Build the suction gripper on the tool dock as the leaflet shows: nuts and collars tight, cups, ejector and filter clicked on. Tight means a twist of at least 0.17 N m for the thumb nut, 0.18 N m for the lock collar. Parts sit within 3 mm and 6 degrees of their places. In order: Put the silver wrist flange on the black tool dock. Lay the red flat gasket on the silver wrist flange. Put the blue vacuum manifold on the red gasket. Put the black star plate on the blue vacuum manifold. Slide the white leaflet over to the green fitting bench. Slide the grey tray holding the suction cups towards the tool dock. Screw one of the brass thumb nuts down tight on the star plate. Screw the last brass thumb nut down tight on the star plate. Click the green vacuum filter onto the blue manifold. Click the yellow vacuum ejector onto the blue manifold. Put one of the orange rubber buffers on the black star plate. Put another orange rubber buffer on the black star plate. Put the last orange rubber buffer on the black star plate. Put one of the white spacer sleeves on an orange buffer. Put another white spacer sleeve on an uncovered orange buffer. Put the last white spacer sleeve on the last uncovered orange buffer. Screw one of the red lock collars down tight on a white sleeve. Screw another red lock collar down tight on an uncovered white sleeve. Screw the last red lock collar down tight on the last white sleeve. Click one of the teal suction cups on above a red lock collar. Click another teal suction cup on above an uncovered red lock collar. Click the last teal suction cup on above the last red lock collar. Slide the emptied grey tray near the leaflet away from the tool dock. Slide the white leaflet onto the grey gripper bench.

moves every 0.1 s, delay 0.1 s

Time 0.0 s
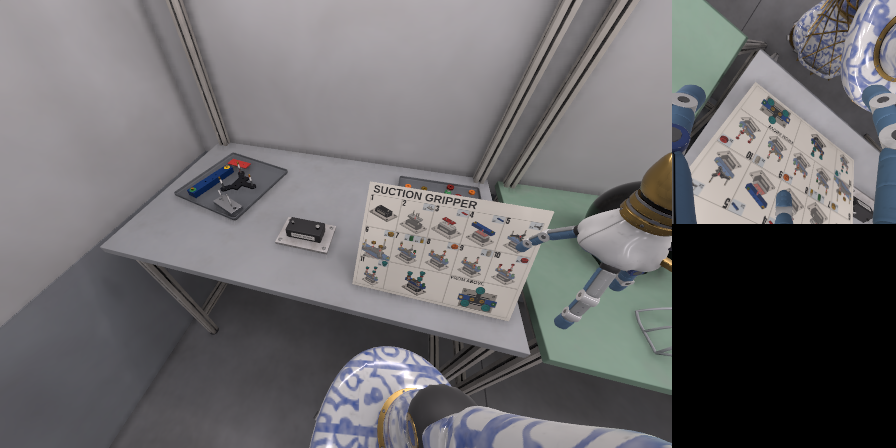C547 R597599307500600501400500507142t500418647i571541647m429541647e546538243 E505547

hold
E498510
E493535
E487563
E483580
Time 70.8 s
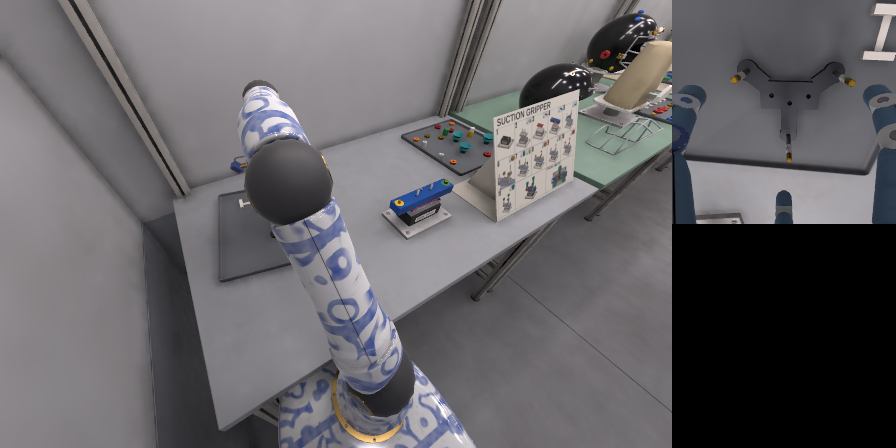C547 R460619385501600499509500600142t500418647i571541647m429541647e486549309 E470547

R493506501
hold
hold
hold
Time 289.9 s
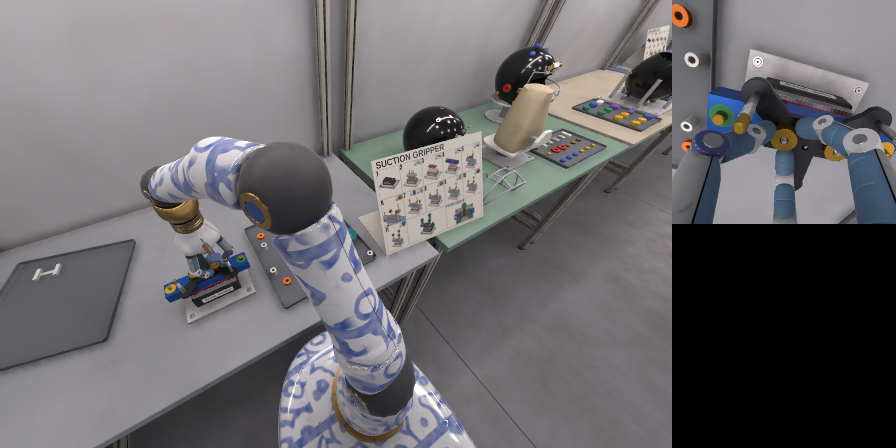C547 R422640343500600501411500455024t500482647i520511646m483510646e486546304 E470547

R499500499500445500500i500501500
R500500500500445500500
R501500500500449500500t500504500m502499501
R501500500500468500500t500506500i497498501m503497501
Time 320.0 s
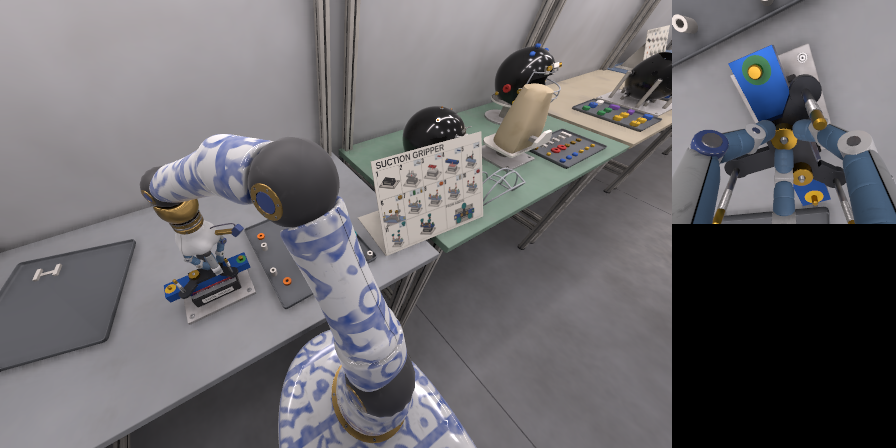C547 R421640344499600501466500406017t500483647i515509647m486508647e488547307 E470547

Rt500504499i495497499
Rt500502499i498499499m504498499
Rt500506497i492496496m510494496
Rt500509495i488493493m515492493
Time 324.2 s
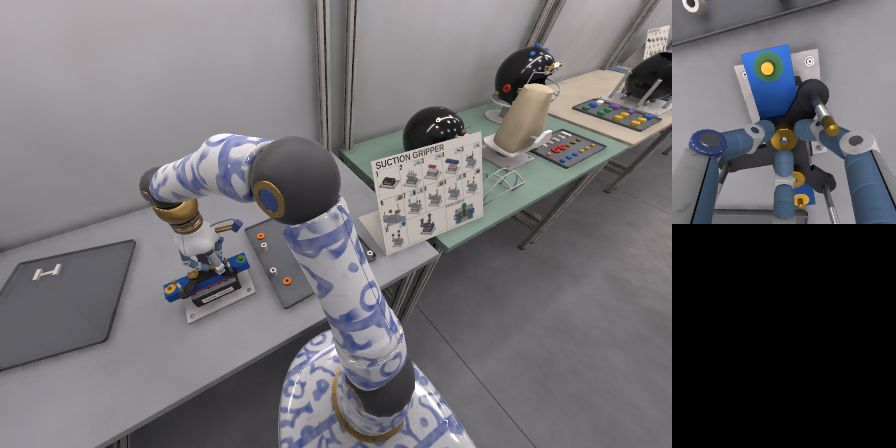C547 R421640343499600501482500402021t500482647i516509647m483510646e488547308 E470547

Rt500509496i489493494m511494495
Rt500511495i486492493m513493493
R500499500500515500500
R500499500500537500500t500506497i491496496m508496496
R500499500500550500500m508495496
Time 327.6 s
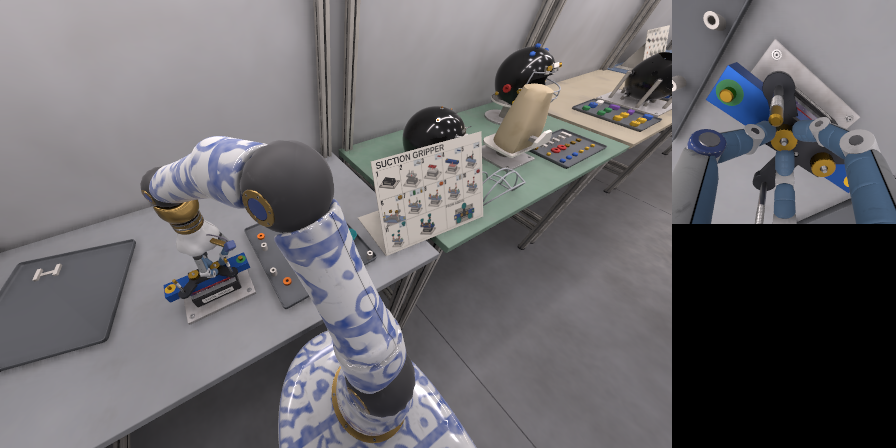C547 R422640343499600501418500443018t500483645i516508645m486509645e487547305 E470547

R500499500500540500500i487495494m510493494
R500499500500519500500
hold
Ri487495494
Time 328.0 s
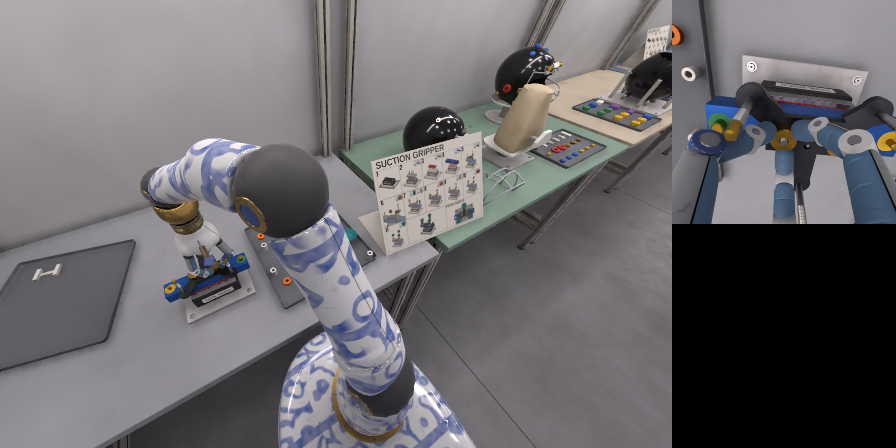C547 R422640343500600501401500487017t500484645i515507645m486508645e485546303 E470547

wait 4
R500498501
hold
R500499500
hold
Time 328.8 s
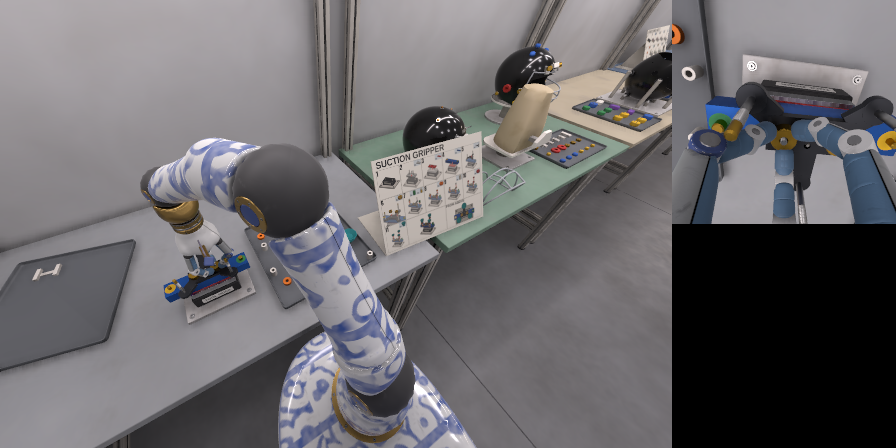C547 R422640343500600501401500486017t500484645i515508646m486508645e485546303 E470547

Ri486496494m510493495
hold
hold
hold
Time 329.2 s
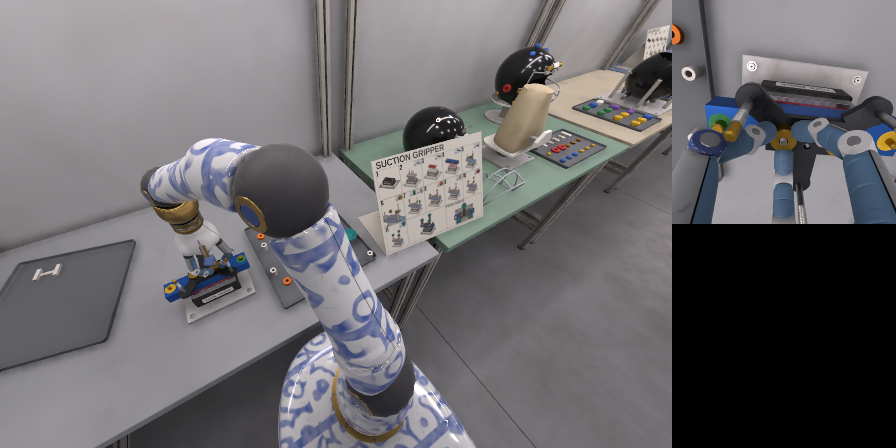C547 R422640343500600501401500486017t500484645i514508646m485508646e485546303 E470547

Ri488495494m512494494
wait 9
Rm513495494
hold
hold
hold
hold
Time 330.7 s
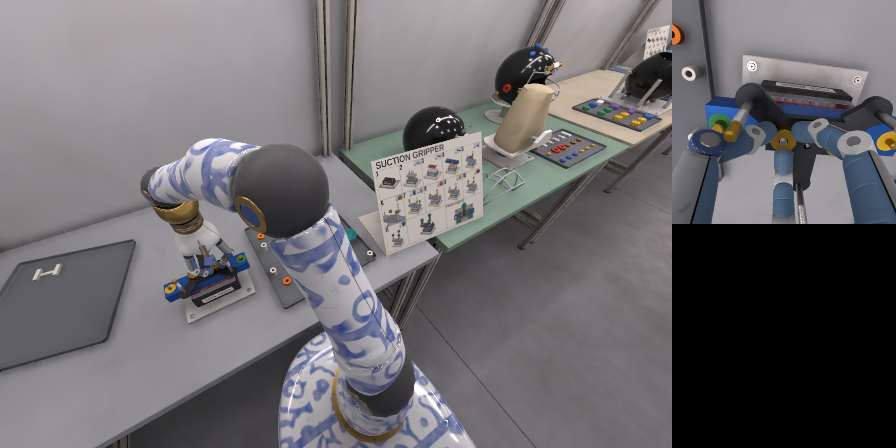C547 R422640343500600501401500486017t500484645i514508646m485508646e485546303 E470547

hold
hold
hold
Ri488494493m513495494
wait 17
Rt500504499i493497497m508498497
Rt500501500i499500500m501500500
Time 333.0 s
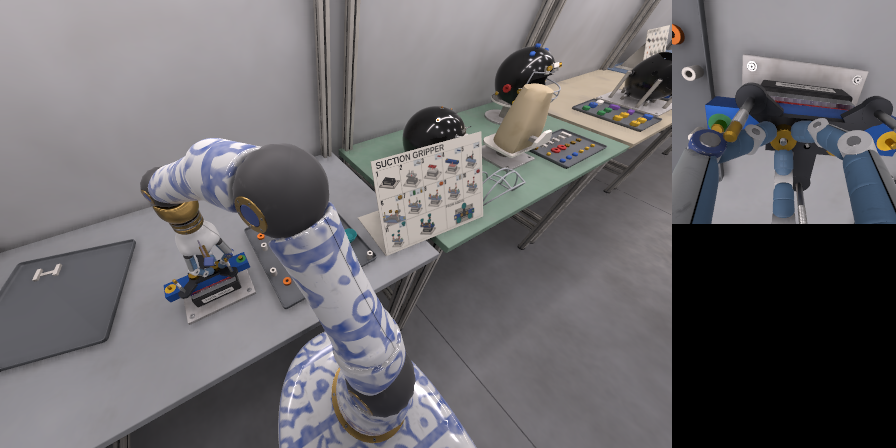C547 R422640343500600501401500486017t500483646i514508646m485508646e485546303 E470547

Rt500499500i501500500m499500500
Rt500499500i501501500m499501500
Rt500498499i501501499m498501499
Rt500498499i502501499
Rt500498500i502501500m498501500
Ri502501500m498501500
Rt500498501i502502501m498502501
R500500501500499500500t500498501i502502501
R500500501500488500500i502501501
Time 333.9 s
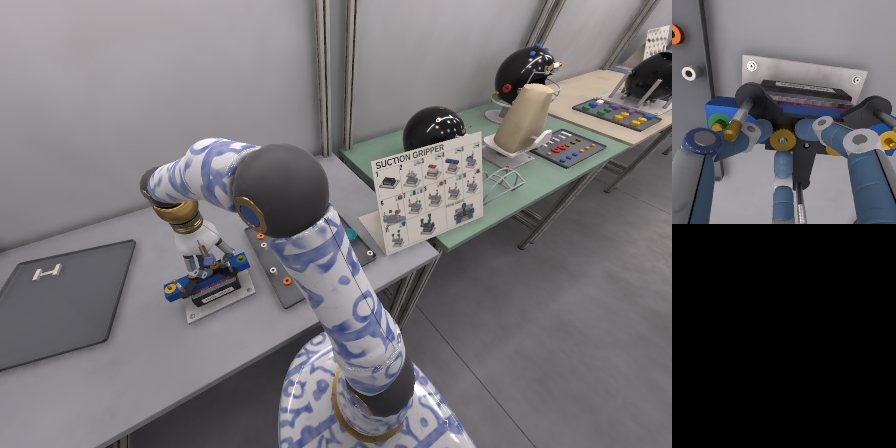C547 R422640343500600501401500486026t500479646i518510646m481510646e485546303 E470547

R500500500500468500500t500498500m499501500
R501500500500452500500
R501500500500446500500t500499500
R500500500500447500500i501501500
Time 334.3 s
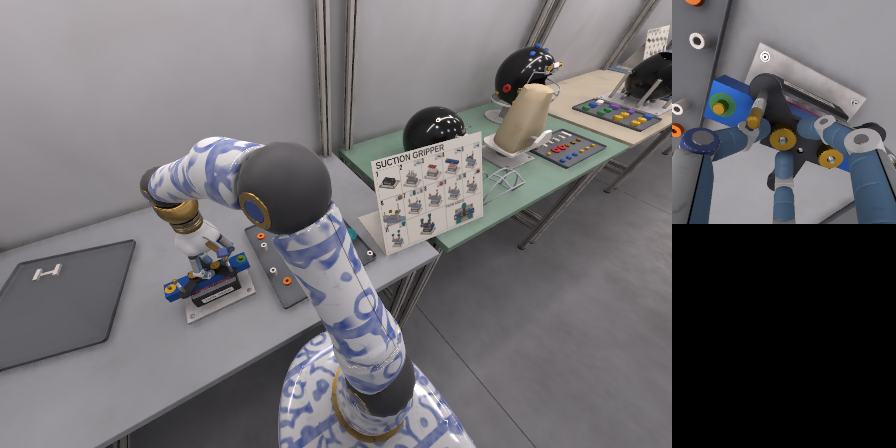C547 R422640343499600501416500446030t500477646i520511646m480511646e486547305 E470547

R500499500500446500500
R500499500500455500500
R500500500500478500500
hold
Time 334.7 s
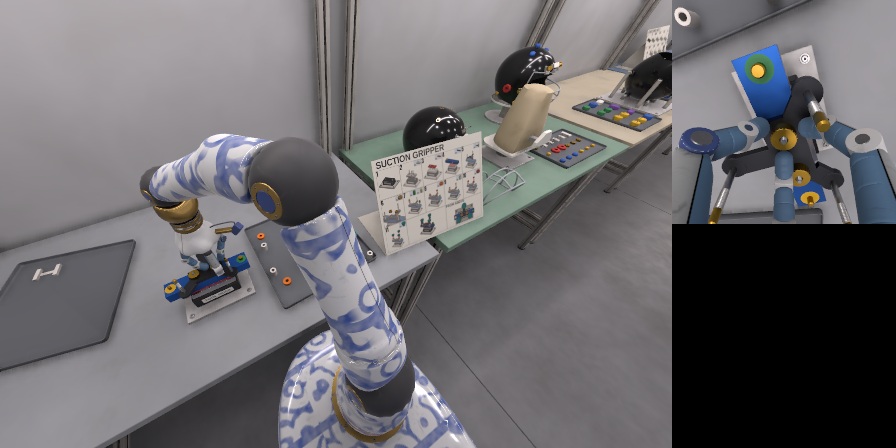C547 R421640344499600500480500402031t500477646i520512646m480512646e488547308 E470547

hold
R500500500500500501500
hold
R500499500500500500500
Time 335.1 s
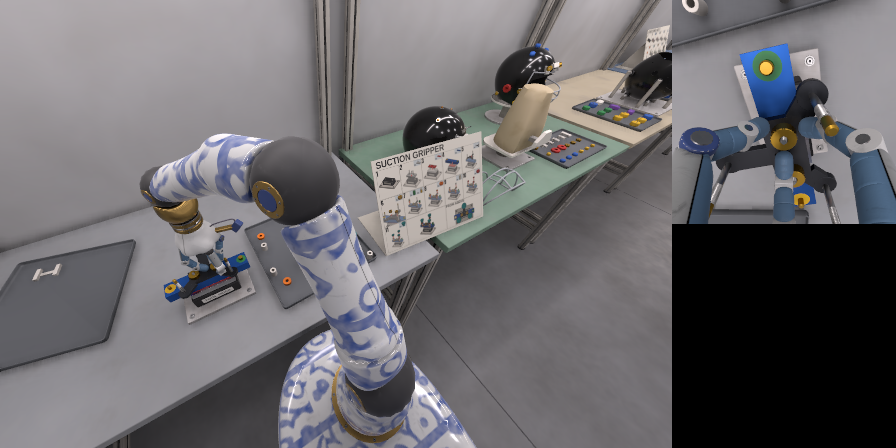C547 R421640344499600500482500402031t500477646i521512646m480512646e488547308 E470547

hold
hold
Rt500505500i496498500m504498500
hold
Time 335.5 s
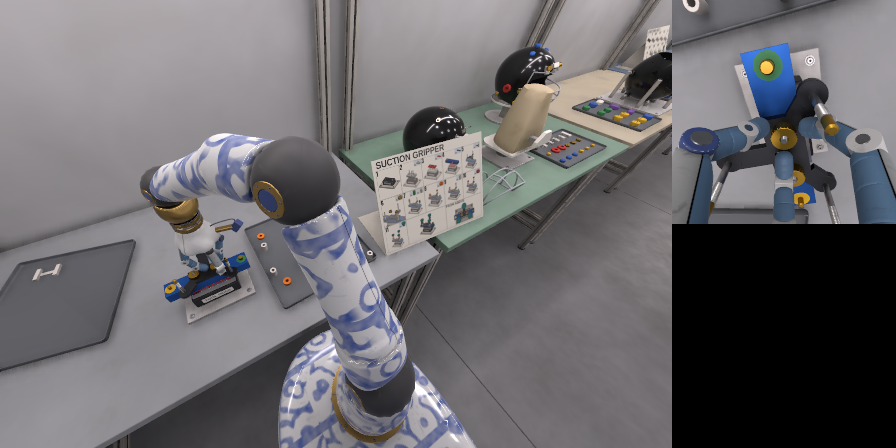C547 R421640344499600500482500402030t500477647i520512646m480511646e488547308 E470547

Rt500505500i496498500
Rt500503500i496498500m504498500
Rt500503498i496497498m504498498
Rt500506497i492495496m508495496
Rt500507497i491495495
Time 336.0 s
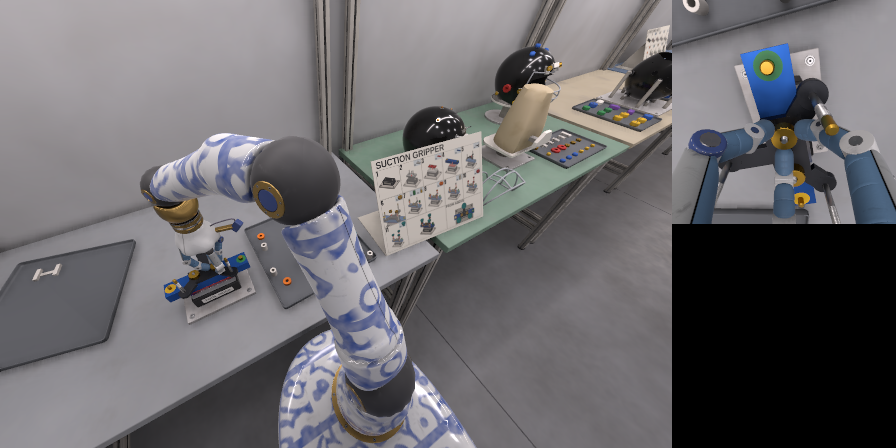C547 R421640344499600500482500402019t500483646i516509646m485509646e488547308 E470547

Rt500508497i491495495m508495496
hold
Rm509495496
Ri491494496
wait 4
Ri490495495
R500500499500506500500
R501500499500522500500
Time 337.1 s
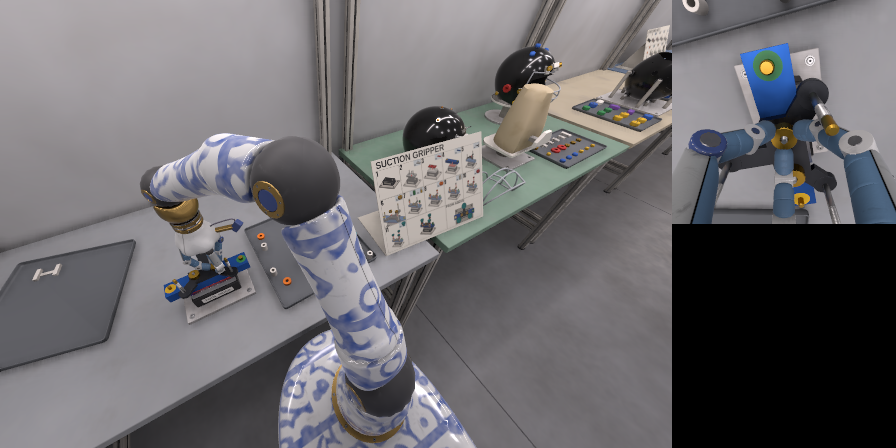C547 R421640344499600500480500402019t500483646i516509646m485508646e488547308 E470547

R500500500500535500500
R500500500500540500500t500509496i489494494m510494495
R500500500500535500500t500510495i487493493m511493494
R500500500500519500500
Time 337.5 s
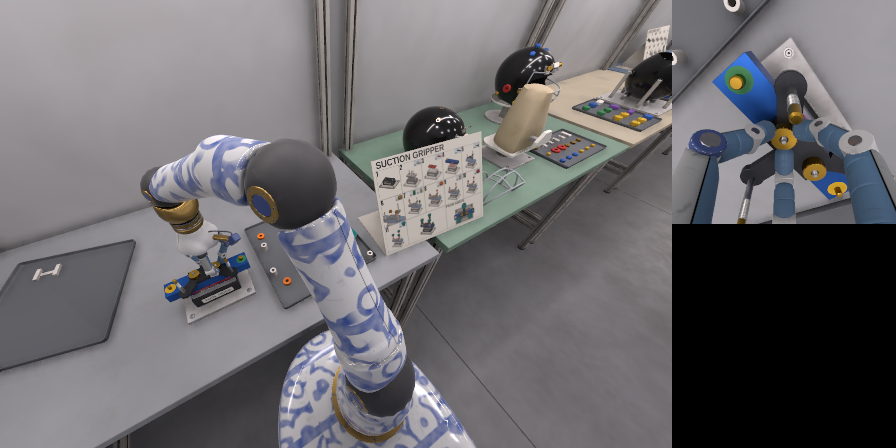C547 R421640344499600501435500424018t500483646i516509646m486509646e487547306 E470547

hold
Rt500510496
hold
R500499499500506500500
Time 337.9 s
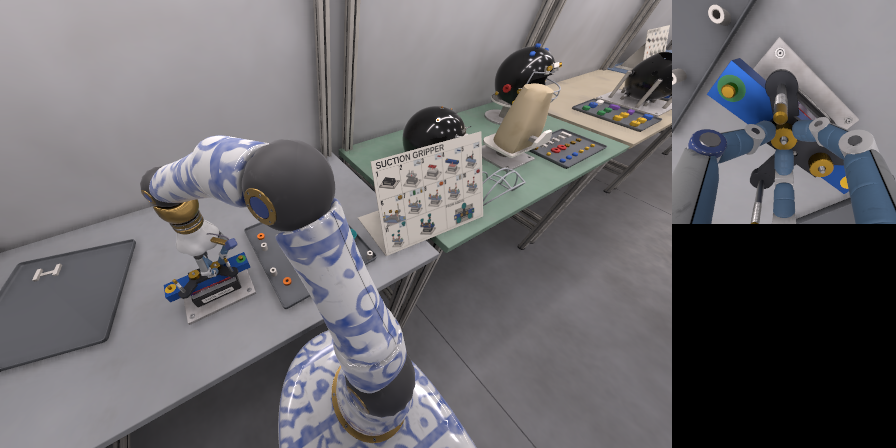C547 R421640344499600501428500431018t500483646i515508646m486508646e487547305 E470547

R500499500500523500500
R500500500500536500500
R500500500500540500500
R500499500500534500500
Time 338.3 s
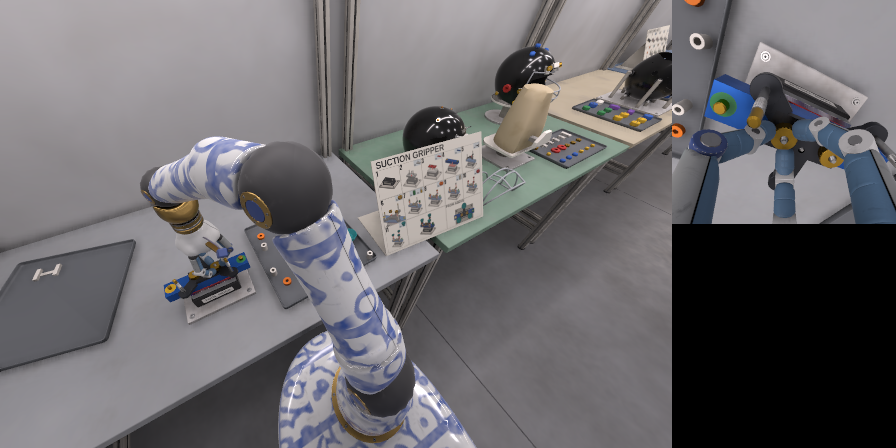C547 R422640343500600502405500470018t500483646i516508646m486509645e486546304 E470547

R500499500500519500500
Ri486495493m508491494
hold
hold
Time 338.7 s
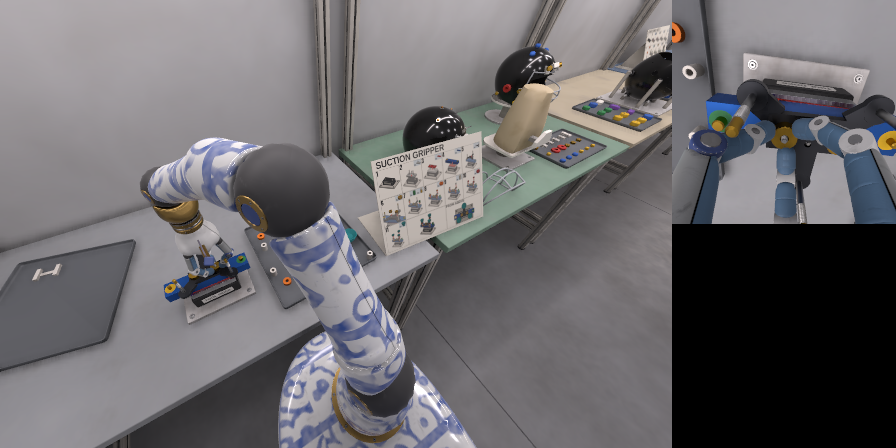C547 R422640343500600502401500486018t500483646i517507646m488509645e485546303 E470547

Rt500506497i491497496m504494497
Rt500501500i498499500m501499500
Rt500499500i501500500m499501500
Rt500499500i501501500m499501500
Rt500498499i501501499m498501499
Rt500498500i502502500m498501500
Rt500497500m498501500
Ri501501500m498501500
R500500500500493500500t500498500i501501500m497501501
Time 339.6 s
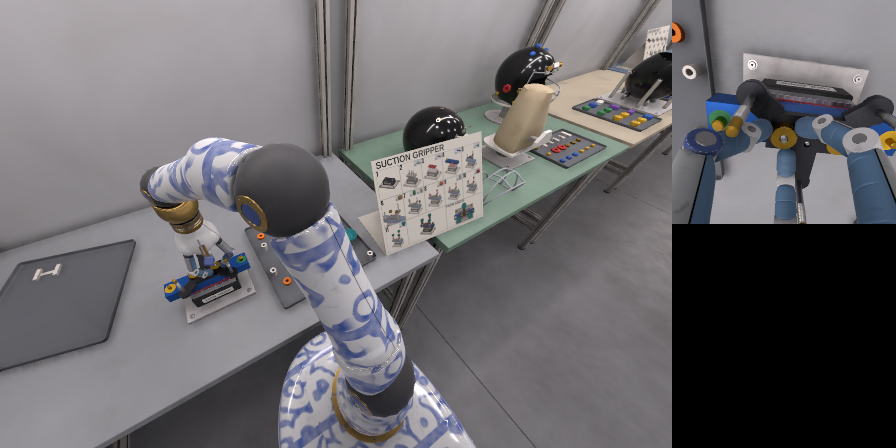C547 R422640343500600502401500486025t500479646i520509646m485511645e486546303 E470547

R500500500500476500500i500502500m496500501
R500500500500461500500
R501500500500455500500
R500500500500457500500
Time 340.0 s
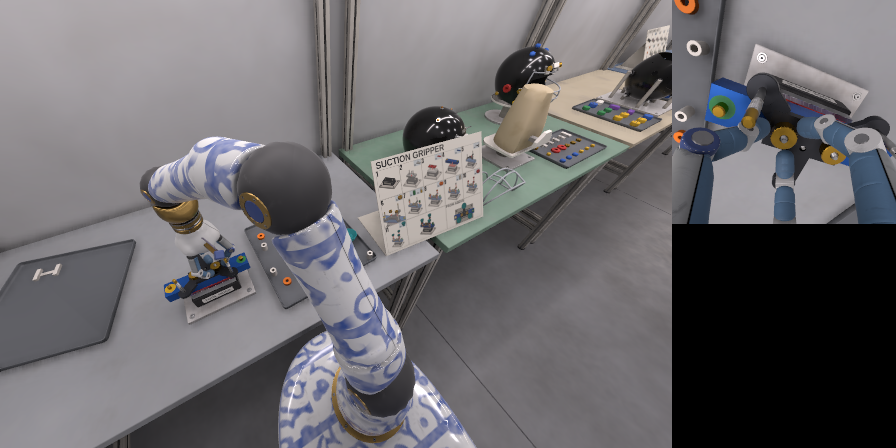C547 R421640344499600501411500454029t500477646i520511646m481512646e486547304 E470547

R500500500500462500500
R500499500500471500500
R500499500500481500500
R500500500500490500500
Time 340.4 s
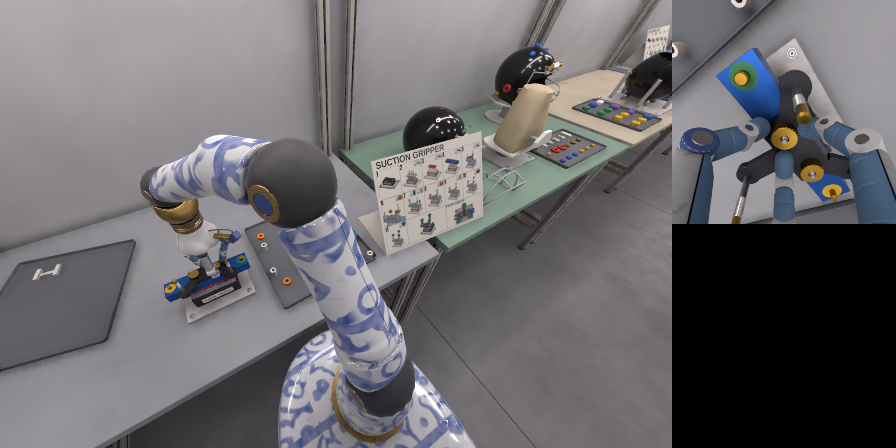C547 R421640344499600501449500414030t500477646i520511646m480511646e488547307 E470547

hold
hold
Rt500501500i499500500m501499500
Rt500505500i496498500m503498500
hold
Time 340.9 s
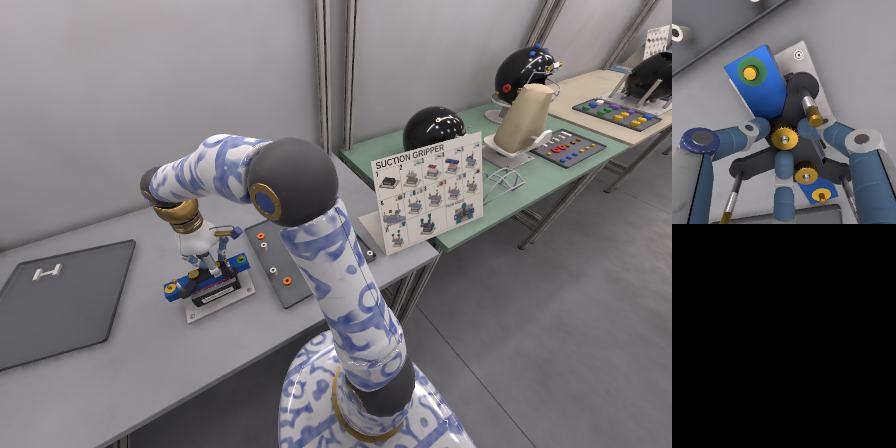C547 R421640344499600501457500410029t500477646i520511646m481511646e488547307 E470547

Rt500505500i496498500m504498500
Rt500505500i499499500m504498500
Rt500500499i501500500m504498500
Rt500499500m504498500
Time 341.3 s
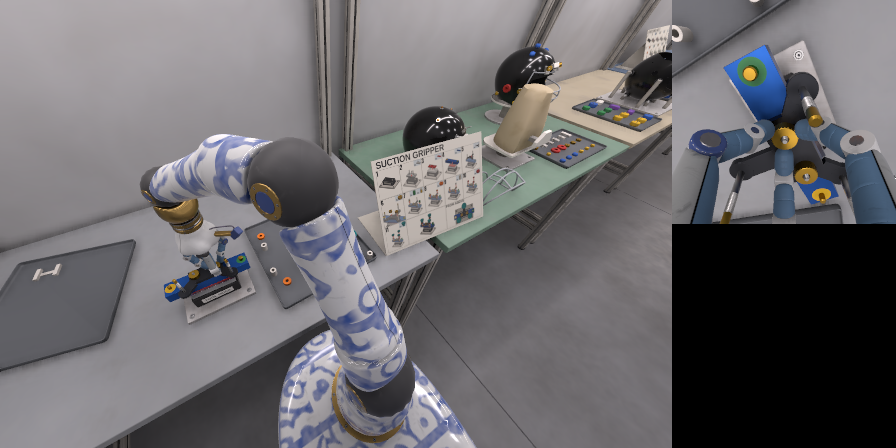C547 R421640344499600501457500410021t500483647i517510647m484509646e488547307 E470547

Rt500508497i491495496m508495496
Rt500516493i480489489m517490489
Rt500516493m517490489
Rt500517491i479488487m519489487
hold
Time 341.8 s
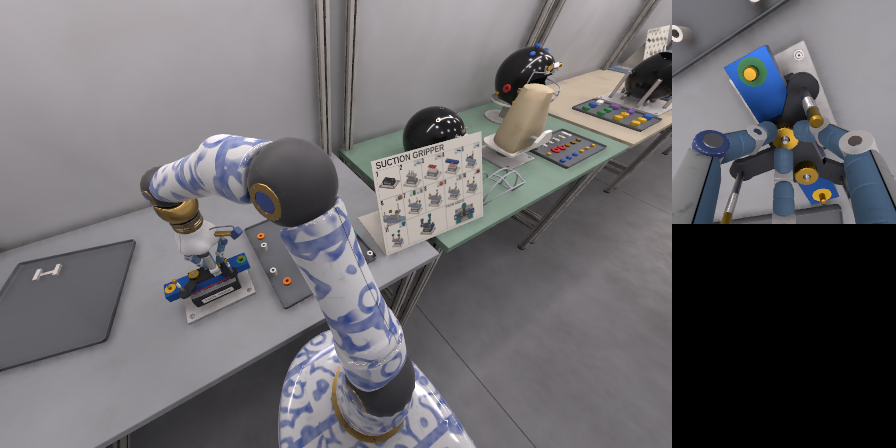C547 R421640344499600501457500410016t500485646i515509646m487507646e488547307 E470547

R500499499500504500500
R500499499500508500500m519490488
R500499499500511500500t500517491i478488487m521490487
R501499499500511500500t500520489i475487484m523488484
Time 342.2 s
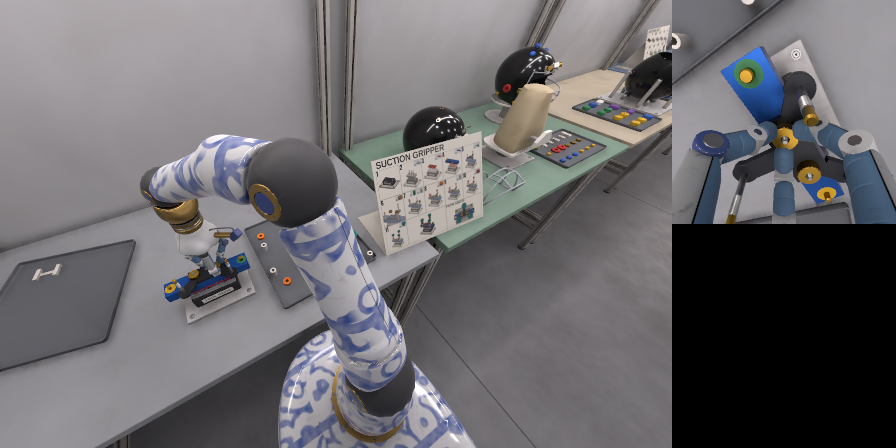C547 R421640344499600501450500413016t500485646i516508646m487508646e488547307 E470547

R501499499500507500500t500522487i472486481m525485481
Rt500523487i470486480m525484480
R500499499500501500500i470487480
hold
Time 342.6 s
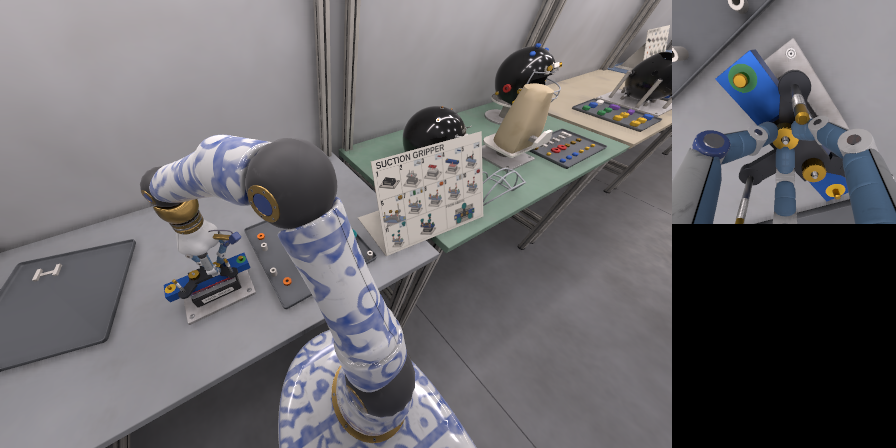C547 R421640344499600501443500418015t500485646i516507646m488508645e487547306 E470547

hold
R500499499500504500500
R500499499500509500500i469488480m525483481
R500499499500512500500
R500499499500512500500
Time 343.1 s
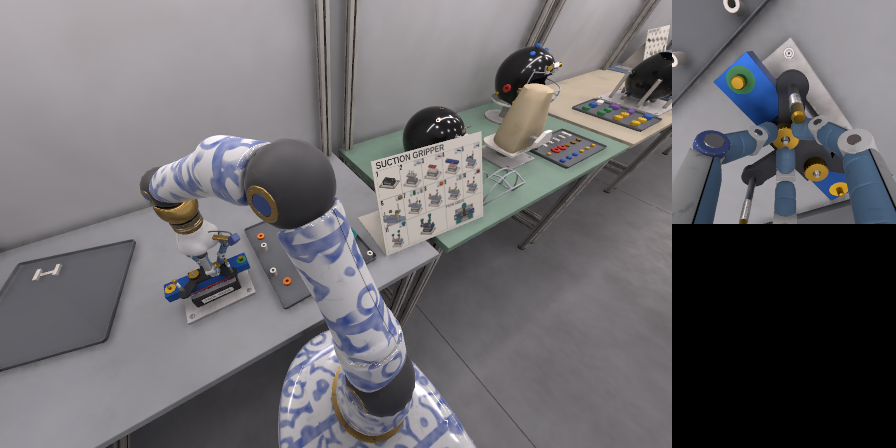C547 R421640344499600501438500422015t500485646i516507646m489509645e487547306 E470547

R500499499500508500500i468489480m524482481
hold
hold
R500499499500505501500i468490479
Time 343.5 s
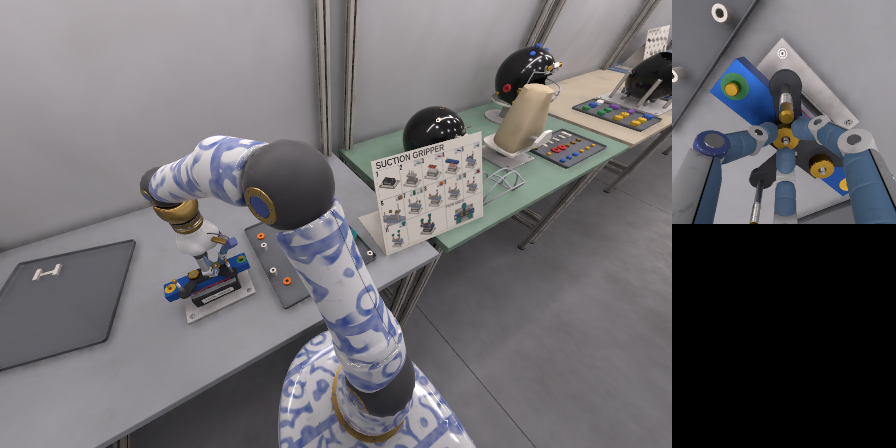C547 R421640344500600501429501429015t500486646i516507646m489509645e487547306 E470547

R500499499500510501500
R500499499500512500500
R499499499500511500500
R499499499500507500500i467491479m523481481
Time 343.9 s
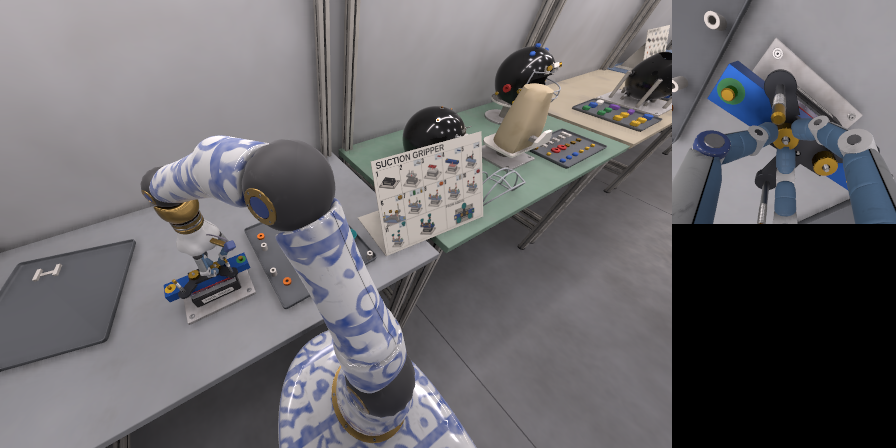C547 R422640344499600501422500438015t500486646i516507646m488509645e487547305 E470547

R500499499500503500500
hold
hold
R499499499500506500500t500522487i467492479
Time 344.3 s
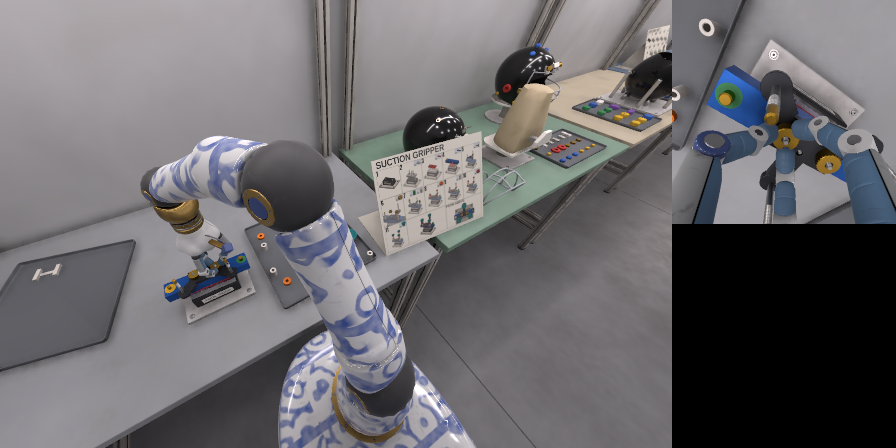C547 R422640344500600501418500442015t500486646i516507646m488508645e487547305 E470547

R499499499500510500500
R499499499500512500500
R499499499500512500500
hold
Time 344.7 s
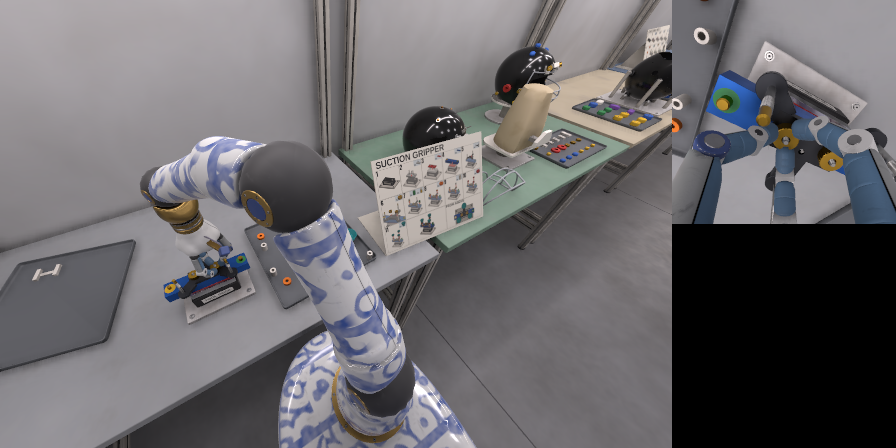C547 R422640344500600501411501454015t500486646i516507646m488508645e486547305 E470547

R499499499500503501500i466493479
hold
hold
Rt500517490i473491484m519486486
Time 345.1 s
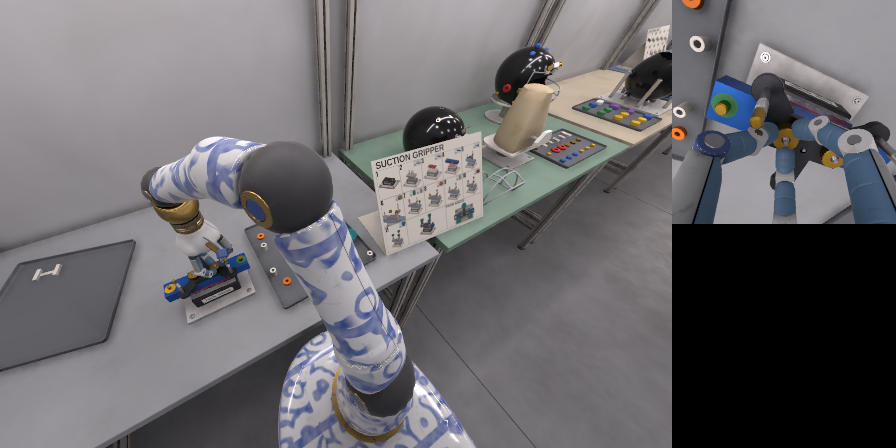C547 R422640344500600501409500458016t500485646i517507646m488509645e486547304 E470547

Rt500506497i490498496m507494496
Rt500499500i500501500m499500500
Rt500499500i501501500m499500500
Rt500499500i501502500m498501500
Rt500499500i501502500
R500500500t500496500i503503500m496502500
Rt500495499i503503500m495502500
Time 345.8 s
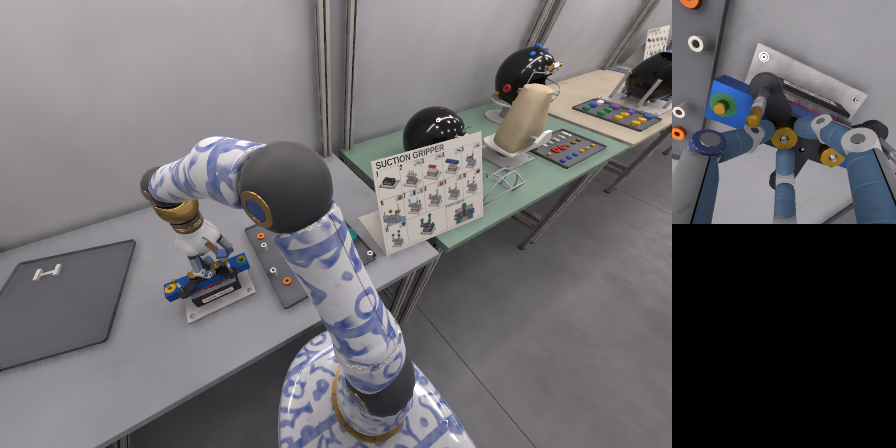C547 R421640343499600501409500458022t500482647i519509646m486510646e486547304 E470547

Rt500494499i502503500
Rt500497500i500502500m497501501
hold
hold
R500489500500499500500m499500500
